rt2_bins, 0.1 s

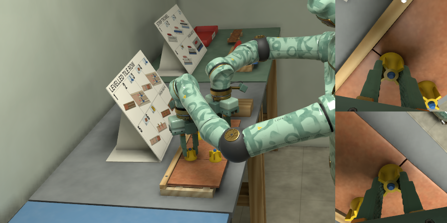R 500 -74 60, 0 0 -100, -81 58 0, 24. L 579 81 60, 0 0 -100, -88 -47 0, 24. Base. Camera 198 1488 799, 28 -88 -38, -96 -26 -10

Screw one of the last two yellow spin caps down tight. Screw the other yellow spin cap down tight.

0 128 128 128 128 128 128 167 128 128 128 128 128 128 160 128 128 128
